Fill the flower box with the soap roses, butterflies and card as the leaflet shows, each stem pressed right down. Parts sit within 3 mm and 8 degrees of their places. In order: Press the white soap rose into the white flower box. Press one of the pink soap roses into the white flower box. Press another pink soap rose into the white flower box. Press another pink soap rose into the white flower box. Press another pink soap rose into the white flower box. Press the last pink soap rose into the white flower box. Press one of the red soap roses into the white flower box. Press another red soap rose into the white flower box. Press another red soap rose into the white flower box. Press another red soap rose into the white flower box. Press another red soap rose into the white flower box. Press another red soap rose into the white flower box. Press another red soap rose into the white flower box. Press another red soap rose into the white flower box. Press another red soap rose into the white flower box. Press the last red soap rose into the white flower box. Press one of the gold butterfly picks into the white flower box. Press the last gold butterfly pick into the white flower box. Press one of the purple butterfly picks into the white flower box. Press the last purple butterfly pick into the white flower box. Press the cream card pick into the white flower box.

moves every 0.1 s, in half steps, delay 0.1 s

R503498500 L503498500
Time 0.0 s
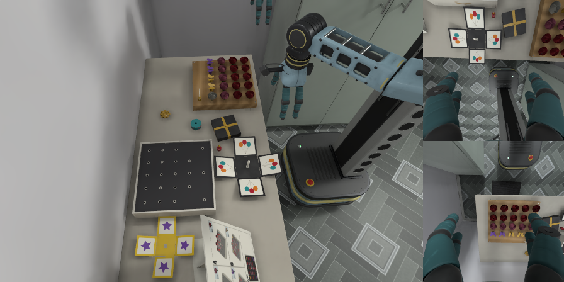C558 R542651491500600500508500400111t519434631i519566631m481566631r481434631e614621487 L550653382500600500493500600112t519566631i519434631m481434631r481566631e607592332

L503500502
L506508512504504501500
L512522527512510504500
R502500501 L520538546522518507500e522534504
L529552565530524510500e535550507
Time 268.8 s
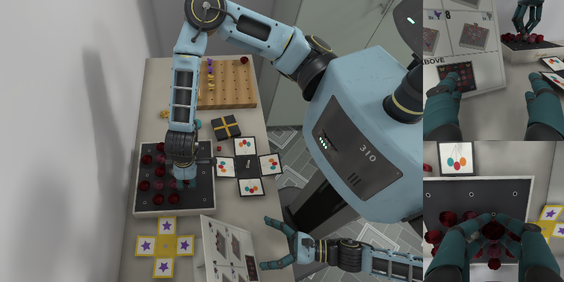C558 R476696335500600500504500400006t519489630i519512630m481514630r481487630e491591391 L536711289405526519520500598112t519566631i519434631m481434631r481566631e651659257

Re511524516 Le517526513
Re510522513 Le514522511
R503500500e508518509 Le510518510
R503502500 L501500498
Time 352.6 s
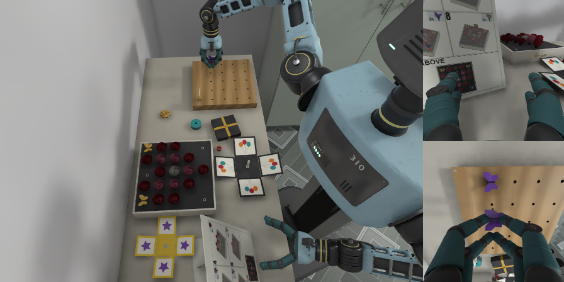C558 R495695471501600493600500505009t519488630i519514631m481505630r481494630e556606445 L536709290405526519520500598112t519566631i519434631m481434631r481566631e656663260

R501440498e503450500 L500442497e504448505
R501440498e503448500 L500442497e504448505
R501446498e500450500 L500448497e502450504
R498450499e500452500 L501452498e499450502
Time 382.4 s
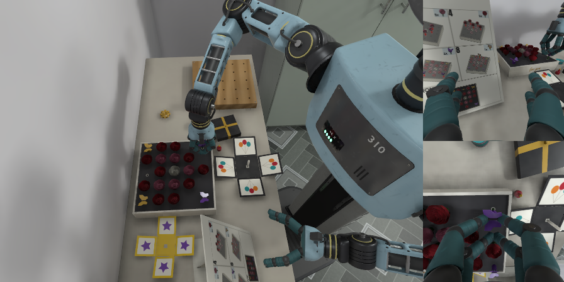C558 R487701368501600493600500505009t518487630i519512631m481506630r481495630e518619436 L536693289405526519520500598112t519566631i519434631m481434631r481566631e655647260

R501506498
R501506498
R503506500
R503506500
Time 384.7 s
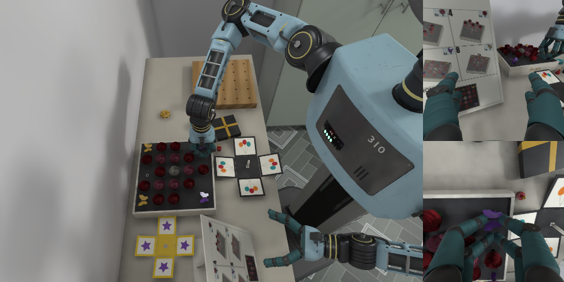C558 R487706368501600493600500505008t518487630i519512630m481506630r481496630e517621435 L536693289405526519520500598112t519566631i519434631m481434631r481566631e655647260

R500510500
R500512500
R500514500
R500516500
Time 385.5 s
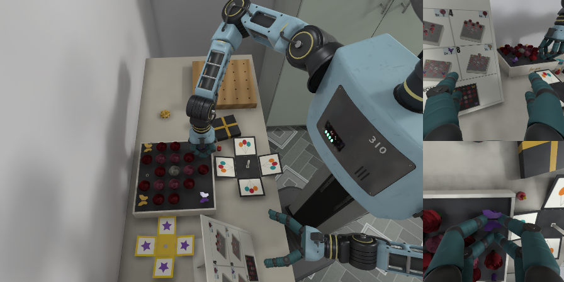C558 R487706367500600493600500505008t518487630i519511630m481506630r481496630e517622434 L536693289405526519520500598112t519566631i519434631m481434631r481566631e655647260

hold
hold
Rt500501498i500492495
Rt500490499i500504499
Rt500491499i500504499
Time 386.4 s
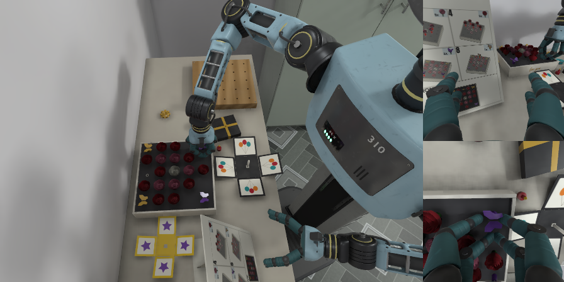C558 R487707368501600493600500505025t518475629i519517629m481506630r481496630e517622434 L536693290405526519520500598112t519566631i519434631m481434631r481566631e655647260

Ri500506502
hold
Ri500501501
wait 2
R501492498
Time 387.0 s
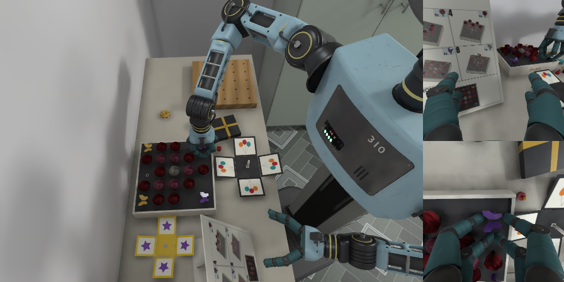C558 R487707368501600493600500505031t518477631i519524631m481506630r481496630e517622435 L536693289405526519520500598112t519566631i519434631m481434631r481566631e655647260

R501484498
R501470498
R501458498
R501452498
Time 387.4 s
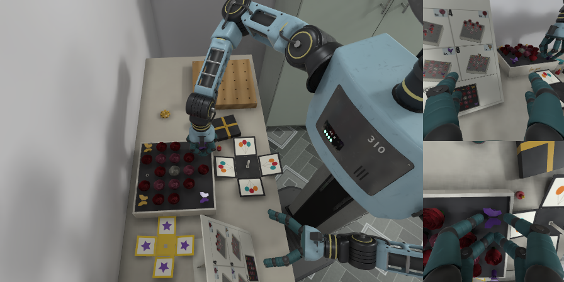C558 R487704368500600493600500505031t518477631i519524631m481506630r481496630e518620435 L536693289405526519520500598112t519566631i519434631m481434631r481566631e655647260

R501454498
R501470498
R501484498
hold
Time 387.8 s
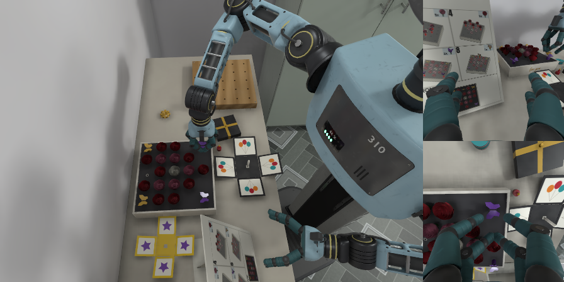C558 R487697367500600493600500505031t518477631i519524631m481506630r481496630e519617436 L536693289405526519520500598112t519566631i519434631m481434631r481566631e655647260

hold
R501500498
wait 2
R500498513t500499500i500501500m500511500r500490500
R499498527501500498500m500519501r500480501
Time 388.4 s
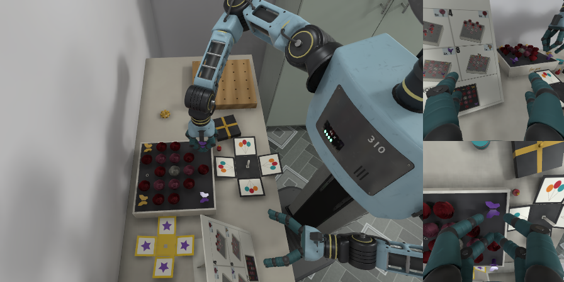C558 R487696368501600493600500505031t518476631i519524631m481506630r481495630e519617436 L536693289405526519520500598112t519566631i519434631m481434631r481566631e655647260

R498496546503500500500
R495496562
R490492583504500501500
R484488596507500500500
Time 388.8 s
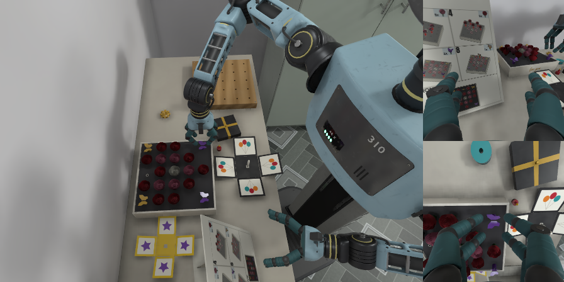C558 R486696376501600494600499505033t518476631i519525631m481523631r481477631e522612439 L536693289405526519520500598112t519566631i519434631m481434631r481566631e655647260

R482486607507500500500
R482486609507500500500
R485488612507500500500
R490488616507500500500
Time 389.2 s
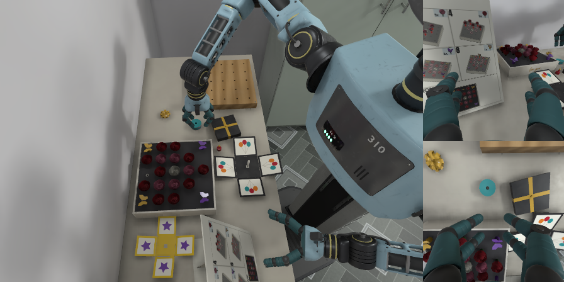C558 R483694397501600498600500505033t518476631i519525631m481524631r481476631e530599442 L536693290405526519520500598112t519566631i519434631m481434631r481566631e655647260

R493488618507500500500
R493488618507500500500
R494490616507500500500e530472503
R498492614507500500500
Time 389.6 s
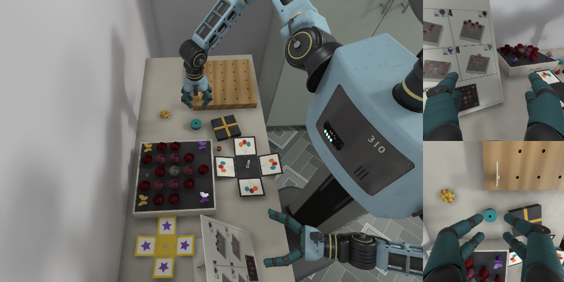C558 R481692418500600502600500505033t518476631i519525631m481524631r481476631e536591443 L536693290405526519520500598112t519566631i519434631m481434631r481566631e655647260

R506498605507500500500
R512506593507500500500
R515518572507500500500
R513530553
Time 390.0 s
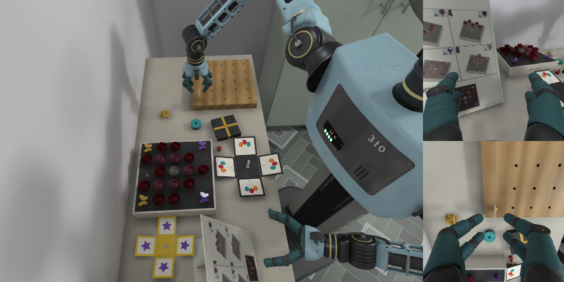C558 R482693434500600504600500505033t518476631i519525631m481524631r481476631e539589443 L536693290405526519520500598112t519566631i519434631m481434631r481566631e655647260

R508532529504500501500
R504528511
R502518501503500500500
hold
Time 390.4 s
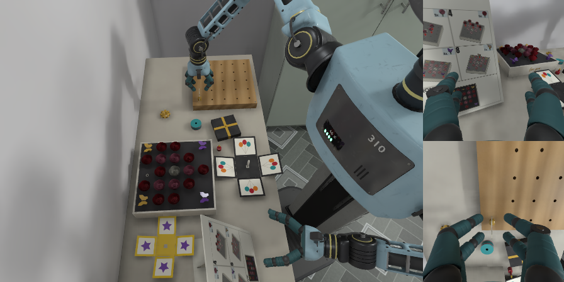C558 R483698439500600507600499505033t518476631i519525631m481525631r481476631e538591443 L536693290405526519520500598112t519566631i519434631m481434631r481566631e655647260

hold
hold
hold
R498502499
R497506500
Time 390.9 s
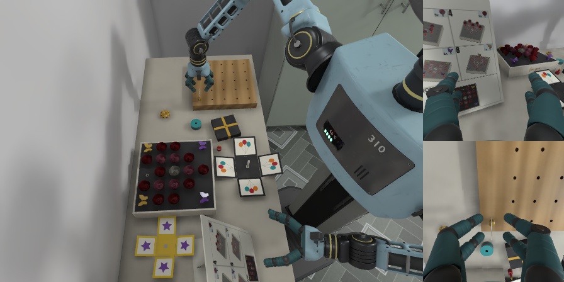C558 R483699439500600507600499505033t518476631i519525631m481525631r481476631e537591443 L536693290405526519520500598112t519566631i519434631m481434631r481566631e655647260

R497510500
R499510502
R499510502
R497512500
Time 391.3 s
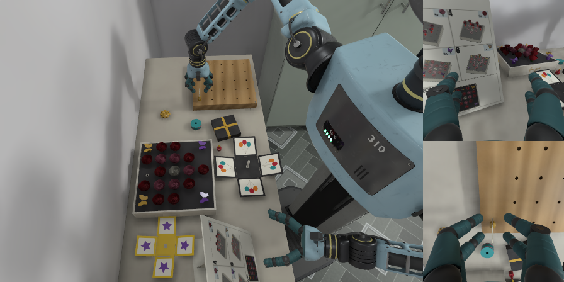C558 R483701440500600507600499505033t518476631i519525631m481525631r481476631e536592443 L536693290405526519520500598112t519566631i519434631m481434631r481566631e655647260

R498512499
R498512499
R498510499
R500510497
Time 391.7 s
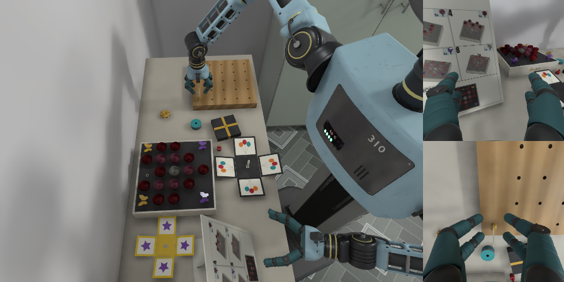C558 R482703440500600507600499505033t518476631i519525631m481525631r481476631e535594443 L536693290405526519520500598112t519566631i519434631m481434631r481566631e655647260

R501508498
R501504498
hold
hold
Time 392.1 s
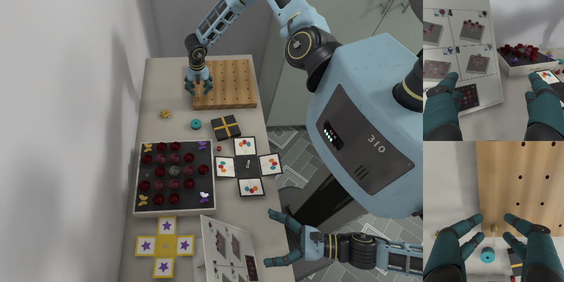C558 R482704440500600507600499505033t518476631i519525631m481525631r481476631e535595443 L536693290405526519520500598112t519566631i519434631m481434631r481566631e655647260

Rm500495500r500505500
Rm500494499r500506499
Rm500492498r500508498
Rm500492498r500508498
Rm500492498r500508498
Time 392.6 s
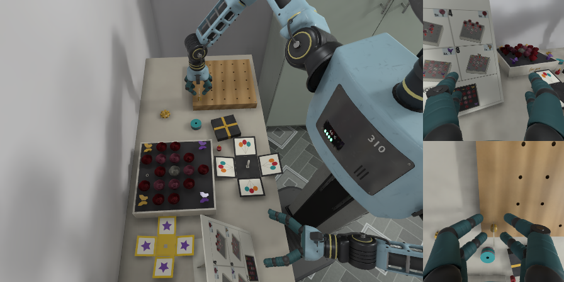C558 R482704440500600507600499505033t518476631i519525631m481518630r481482630e535595443 L536693290405526519520500598112t519566631i519434631m481434631r481566631e655647260

Rm500493497r500507497
Rm500493497r500507497
Rm500493497r500507497
Rm500493497r500507497
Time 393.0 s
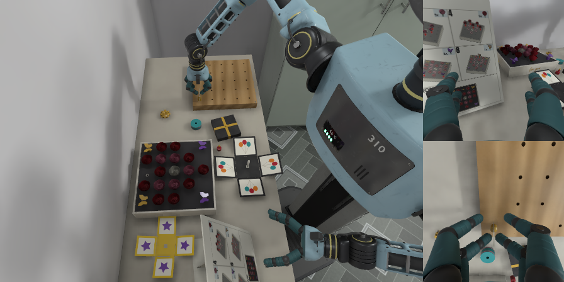C558 R482704440500600507600499505033t518476631i519525631m481509627r481491627e535595443 L536693290405526519520500598112t519566631i519434631m481434631r481566631e655647260

Rm500493497r500507497
Rm500493496r500507496
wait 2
Rm500494497r500506497
R501498498
R501496498
R500490497
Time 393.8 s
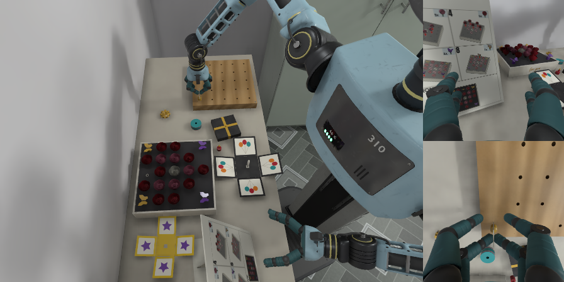C558 R482704440500600507600499505033t518476631i519525631m481507626r481493626e535595443 L536693290405526519520500598112t519566631i519434631m481434631r481566631e655647260

R500484497
R500478497
R501474498
R502472501
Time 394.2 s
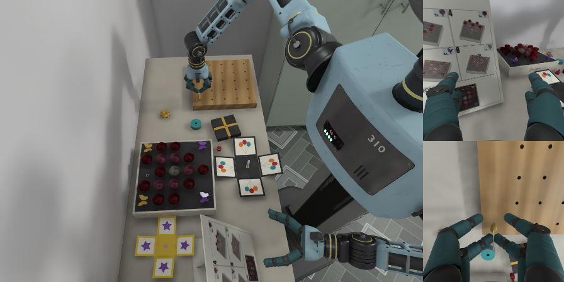C558 R482702439500600507600499505033t518476631i519525631m481507626r481493626e535593443 L536693290405526519520500598112t519566631i519434631m481434631r481566631e655647260

R502470501
R501468498
R501466498
R500464497
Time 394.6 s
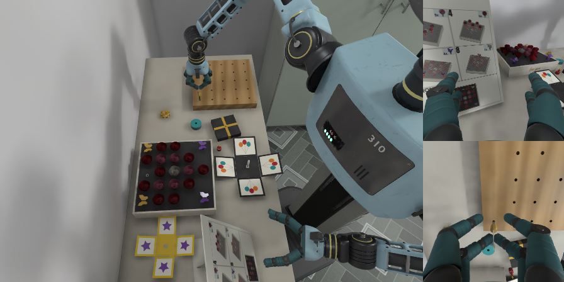C558 R482696440500600507600499505033t518476631i519525631m481507626r481493626e538590443 L536693290405526519520500598112t519566631i519434631m481434631r481566631e655647260

R501466498
R502470497
R501480498
hold
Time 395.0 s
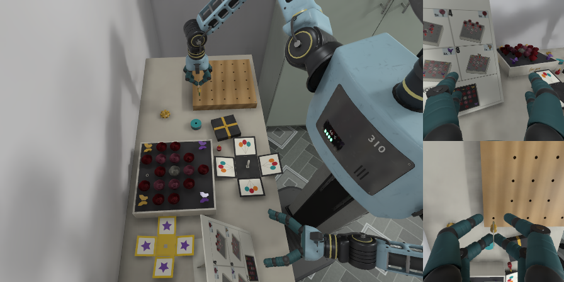C558 R482690440500600507600500505033t518476631i519525631m481507626r481493626e540587443 L536693290405526519520500598112t519566631i519434631m481434631r481566631e655647260

hold
hold
R498488496
R496476492e512498501
R489464482
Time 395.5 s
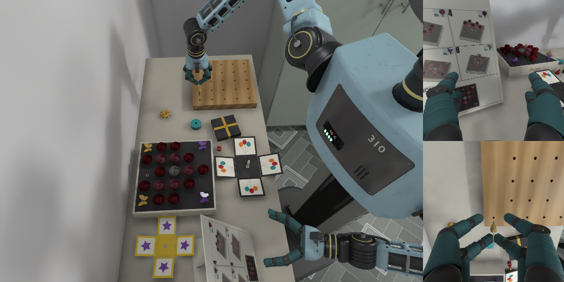C558 R482689439500600507600499505033t518476631i519525631m481507626r481493626e541587443 L536693290405526519520500598112t519566631i519434631m481434631r481566631e655647260

R480458467
R467458447
R457464427
R452476408
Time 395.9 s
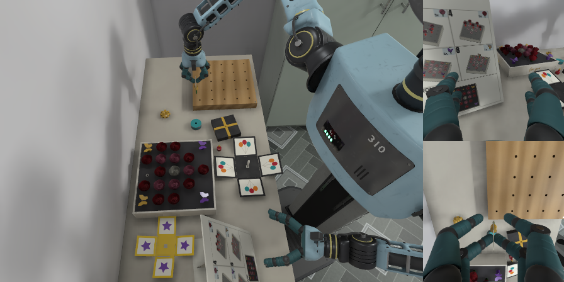C558 R479683435500600507600499505033t518476631i519525631m481507626r481493626e541587443 L536693290405526519520500598112t519566631i519434631m481434631r481566631e655647260

R449486396
R448492387
R446494386
R447496384
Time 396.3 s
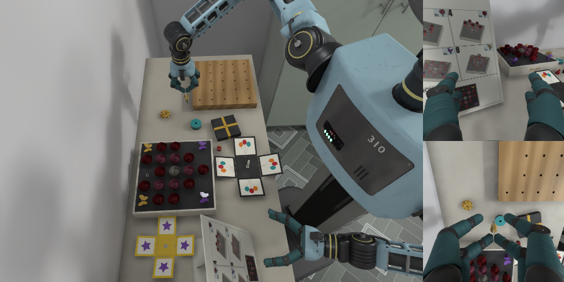C558 R470680418501600507600499505033t518476631i519525631m481507626r481493626e533594442 L536693290405526519520500598112t519566631i519434631m481434631r481566631e655647260

R449498383
R451500382
R451500382
R450498381e424588435
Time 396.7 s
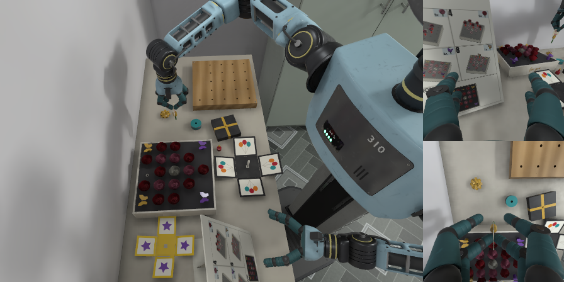C558 R461680398501600507600499505033t518476631i519525631m481507626r481493626e521611438 L536693290405526519520500598112t519566631i519434631m481434631r481566631e655647260

R448496380
R448494380
R448496380
R450502381
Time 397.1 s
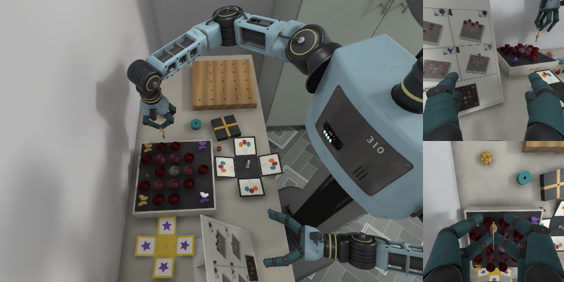C558 R450679374501600507600498505033t518476631i519525631m481507626r481493626e504628420 L536693290405526519520500598112t519566631i519434631m481434631r481566631e655648261

R449510386
R455518400
R463528419
R477540447
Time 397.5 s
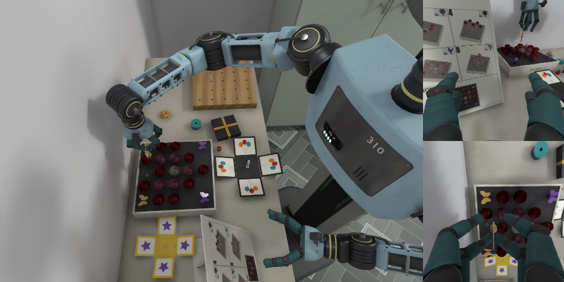C558 R442681357502600507600498505033t518476631i519525631m481507626r481493626e496632406 L536693289405526519520500598112t519566631i519434631m481434631r481566631e655648261

R489546472
R497542490
R501532498
R502518501
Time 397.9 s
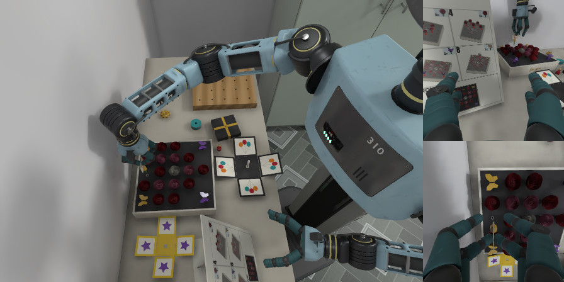C558 R439688350501600507600498505033t518476631i519525631m481507626r481493626e494634398 L536693289405526519520500598112t519566631i519434631m481434631r481566631e656647260

R502508501
hold
hold
hold
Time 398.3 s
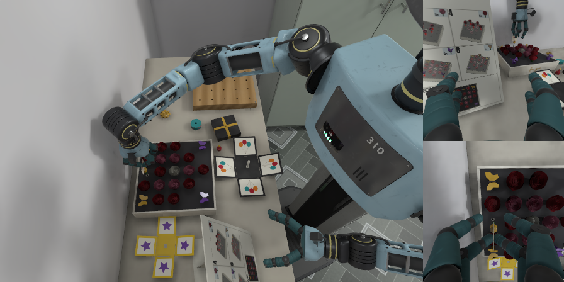C558 R439691350500600507600499505033t518476631i519525631m481507626r481493626e495635398 L536693289405526519520500598112t519566631i519434631m481434631r481566631e655648260

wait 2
R502502501
R500504503
R500504503
R500504500
hold
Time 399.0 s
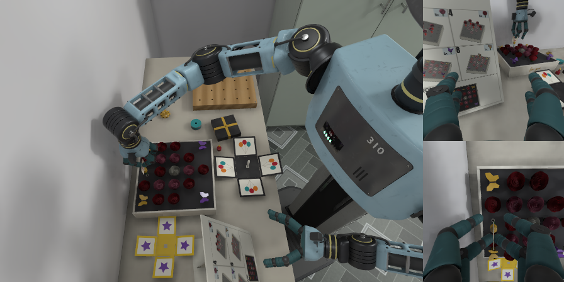C558 R439691350500600507600499505033t518476631i519525631m481507626r481493626e495635398 L536693289405526519520500598112t519566631i519434631m481434631r481566631e655648260

hold
hold
hold
R503502500
R502506501
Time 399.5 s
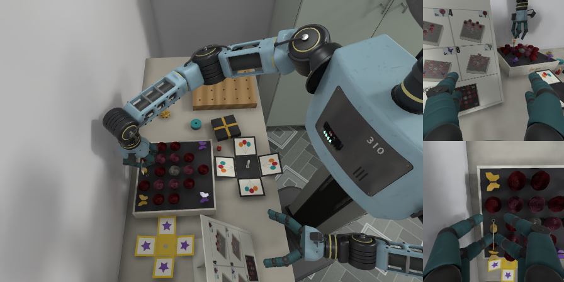C558 R439692350500600507600499505033t518476631i519525631m481507626r481493626e495635398 L536693289405526519520500598112t519566631i519434631m481434631r481566631e655648260

R502508501
R503506500
R503506500
R503508500
